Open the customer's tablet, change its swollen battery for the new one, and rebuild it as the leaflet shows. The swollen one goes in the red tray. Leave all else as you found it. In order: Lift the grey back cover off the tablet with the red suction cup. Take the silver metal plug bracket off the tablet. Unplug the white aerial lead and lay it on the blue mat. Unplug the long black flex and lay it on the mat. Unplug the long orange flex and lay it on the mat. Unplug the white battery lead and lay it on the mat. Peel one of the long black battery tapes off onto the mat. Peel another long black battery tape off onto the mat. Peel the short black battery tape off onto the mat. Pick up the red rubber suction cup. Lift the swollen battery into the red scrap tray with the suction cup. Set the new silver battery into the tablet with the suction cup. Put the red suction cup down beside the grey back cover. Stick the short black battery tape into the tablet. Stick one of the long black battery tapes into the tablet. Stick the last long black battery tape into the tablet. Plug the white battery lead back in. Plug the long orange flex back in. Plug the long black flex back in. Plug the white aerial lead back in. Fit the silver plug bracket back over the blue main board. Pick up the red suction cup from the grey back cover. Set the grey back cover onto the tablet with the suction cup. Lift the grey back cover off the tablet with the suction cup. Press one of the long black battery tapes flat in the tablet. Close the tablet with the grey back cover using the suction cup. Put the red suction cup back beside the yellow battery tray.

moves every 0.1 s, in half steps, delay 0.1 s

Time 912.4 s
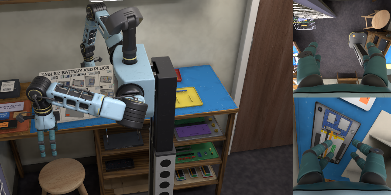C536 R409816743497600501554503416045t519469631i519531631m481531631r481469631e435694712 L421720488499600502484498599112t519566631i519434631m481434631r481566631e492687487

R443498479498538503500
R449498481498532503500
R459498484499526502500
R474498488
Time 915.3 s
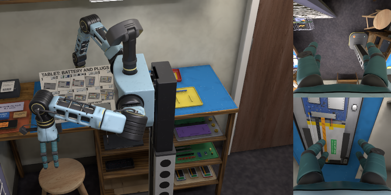C536 R399829739496600501533502406097t519442633i519556633m481555633r481445633e428709707 L421733488499600502484498599112t519566631i519434631m481434631r481566631e492700487

Rm500511498
Ri500504499
hold
R498498499t500507500i500492500m500492500r500507500
R488498496t500512500i500487500m500488500r500512500
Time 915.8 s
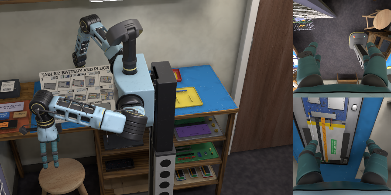C536 R399829739496600501533502406112t519434631i519565631m481566631r481435631e428709707 L421733488499600502484498599112t519566631i519434631m481434631r481566631e492700487

R475496490499504502500t500511500i500488500m500489500r500512500
R460494487500506503500t500511500i500489500m500490500r500511500
R448494483500508503500t500511500i500488499m500489500r500511500
R443492479499508502500t500511495i500488494m500489498r500511495e481508485
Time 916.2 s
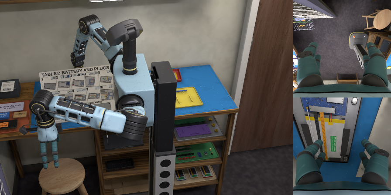C536 R395829738495600501531502405085t519449631i519551631m481552632r481449631e425710705 L421733488499600502484498599112t519566631i519434631m481434631r481566631e492700487

R440490479499510502500t500511489i500488488m500490493r500511491e485510491
R443490482499510502500t500516483i500484483m500487486r500516484e489510494
R448492483500508503500t500514485i500486485m500485483r500515484e489510494
R458494485500506503500t500510489i500489489m500487486r500511487e491510495
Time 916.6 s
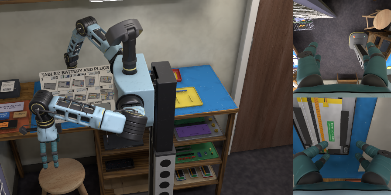C536 R385828734495600501526502403050t518467618i519533619m481537623r481465621e423711704 L421733488499600502484498599112t519566631i519434631m481434631r481566631e492700487

R467494487500504503500t500508494i500492493m500491490r500508491e494508498
R480496493499504502500t500508497i500492496m500492494r500508495e496506499
Rt500510498i500491498m500492496r500509497
Rt500506499i500494499m500491498r500509499
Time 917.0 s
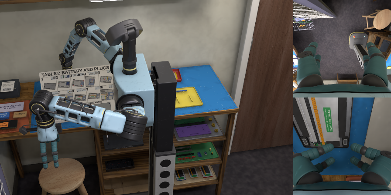C536 R380827733494600501523502403027t519479610i519522610m481525611r481477610e422712703 L421733488499600502484498599112t519566631i519434631m481434631r481566631e492700487

Rt500505500i500495500m500494499r500505500
Rt500502500i500497500m500495500r500504500
Rt500502499i500497498m500497498r500502498
Rt500505497i500493496m500494496r500507496
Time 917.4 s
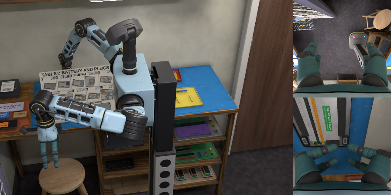C536 R379827732494600500523502403015t519485609i519516609m481517609r481484609e422712704 L421733488499600502484498599112t519566631i519434631m481434631r481566631e492700486

Rt500500501i500499500m500499500r500501500
R503504500t500499501e500506500 L503506500e499506502
R503518500m500501502e500520500 L503520500e499520502
R503536500t500499500e498538499 L503538500e497538500
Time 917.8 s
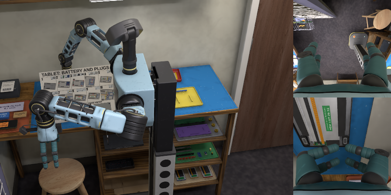C536 R380828732494600500523502403013t519485609i519514609m481515609r481486608e422713704 L421734488499600502484498599112t519566631i519434631m481434631r481566631e492701486

R503552500e498552499 L503552500e498550499
R500558500e497558500 L503558500e498556499
R500552500e500556500 L503552500e499552502
R503538500e501542498 L503538500e498542503
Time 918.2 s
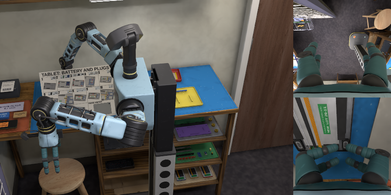C536 R379837732494600500523502403014t519485609i519515609m481515609r481485609e422722704 L421743488500600502484498599112t519566631i519434631m481434631r481566631e492710486

hold
R503506500
hold
hold
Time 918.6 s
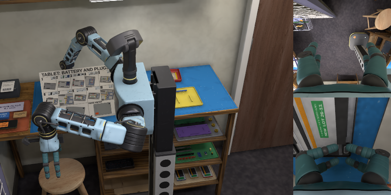C536 R380839732494600500523502403014t519485609i519515609m481515609r481485609e422725703 L421745488499600502484498599112t519566631i519434631m481434631r481566631e492713487

R503502500
hold
R504504501e505506509
R503504502e506506512
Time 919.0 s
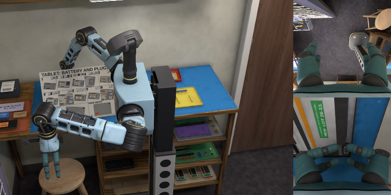C536 R380840732494600500523502403014t519485609i519515609m481515609r481485609e423725704 L421746488500600502484498599112t519566631i519434631m481434631r481566631e492713487

R503504502e505506509
R503504502e501506506
hold
hold
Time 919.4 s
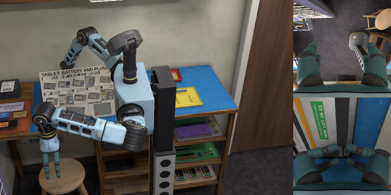C536 R380841733494600500523502403014t519485609i519515609m481515609r481485609e423726705 L421746488499600502484498599112t519566631i519434631m481434631r481566631e492713487

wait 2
R503500500
R503502500
R503504500
hold
R503504500
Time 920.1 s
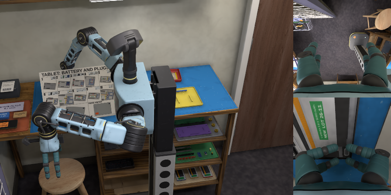C536 R380841733494600500523502403014t519485609i519515609m481515609r481485609e423726705 L421746488499600502484498599112t519566631i519434631m481434631r481566631e492713486

hold
R503504500
hold
R502504501
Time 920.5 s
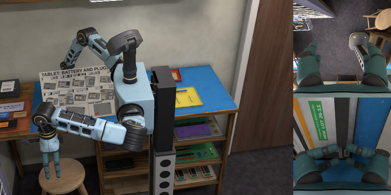C536 R380842733494600500523502403013t519485609i519515608m481515609r481485609e423727705 L421746488499600502484498599112t519566631i519434631m481434631r481566631e492713486

R502504501
R502498501i500501501
hold
hold
Ri500501501
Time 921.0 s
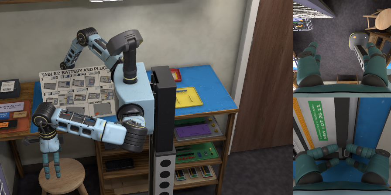C536 R380842733494600500523502403014t519485609i519515609m481515609r481485609e423727705 L421746488499600502484498599112t519566631i519434631m481434631r481566631e492713486

hold
Ri500501501
hold
hold
R503502500
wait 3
Ri500501502
hold
hold
R502500501t500505500i500496501m500495500r500505500
hold
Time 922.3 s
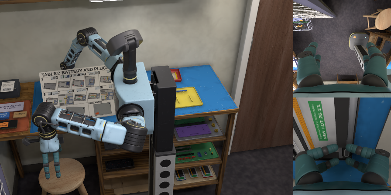C536 R380842733494600500523502403012t519486609i519514609m481514609r481486609e423727705 L421746487499600502484498599112t519566631i519434631m481434631r481566631e492713486

Rt500503500i500495500m500495500
Rt500499500i500499500m500495500r500505500
Rm500495500r500505500
Rm500495500r500505500
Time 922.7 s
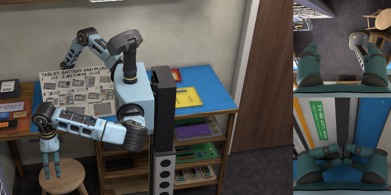C536 R380842733494600500523502403010t519486609i519512609m481508609r481492609e423727705 L421746487499600502484498599112t519566631i519434631m481434631r481566631e492713486

Rt500501499i500499499m500500499r500500499
Rt500503499i500496498m500498498r500501498
Rt500505497i500494496m500496496r500504496
Rr500504497
hold
hold
Rt500505497i500492495m500496497r500504497
Rt500507495i500490493m500494495r500506495
hold
Rm500494495
Rr500506496
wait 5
Ri500489492m500493495r500507495
Rt500508495i500488492
hold
hold
hold
hold
R503500500500498497500
hold
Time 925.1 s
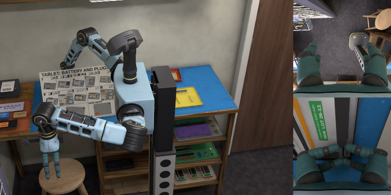C536 R380842733494600500523502403009t519487609i519512609m481506607r481495607e423727705 L421746487499600502484498599112t519566631i519434631m481434631r481566631e492713486

R501500498498500496500
R501500498498500496500
R501500498498500496500
hold
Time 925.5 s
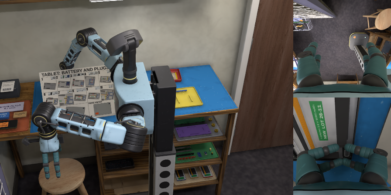C536 R380842733497600499523500403009t519487609i519512609m481506607r481495607e422728705 L421746488499600502484498599112t519566631i519434631m481434631r481566631e492713486

R503498500498500496500
hold
R503500500498500496500
hold
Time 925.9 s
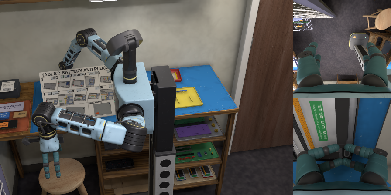C536 R380842733499600498523499403009t519487609i519512609m481506607r481495607e422728705 L421746488500600502484498599112t519566631i519434631m481434631r481566631e492713486

R501500498498500496500
R501500498499500494500
hold
R502498501500498497500
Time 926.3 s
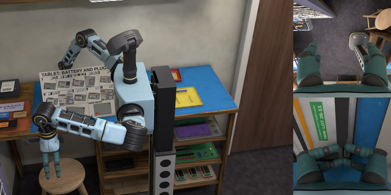C536 R380842733502600498523497403008t519487609i519512609m481506607r481495607e421729704 L421746488499600502484498599112t519566631i519434631m481434631r481566631e492713486

R502498501500498497500
R502500501498500496500
R502500501498500496500
R500500500498500496500
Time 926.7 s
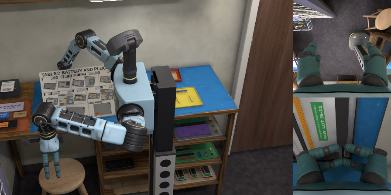C536 R380842733504600497523496403008t519488609i519512610m481506607r481495607e421730704 L421746487499600502484498599112t519566631i519434631m481434631r481566631e492713486

R501500498498500496500
hold
R501500498498500496500
hold
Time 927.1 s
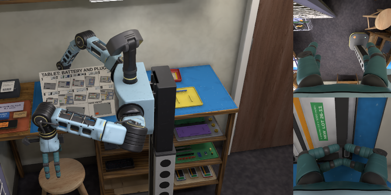C536 R380842733506600496522495403008t519488609i519512610m481506607r481495607e420731704 L421746488499600502484498599112t519566631i519434631m481434631r481566631e492713486

hold
R503500500
hold
hold
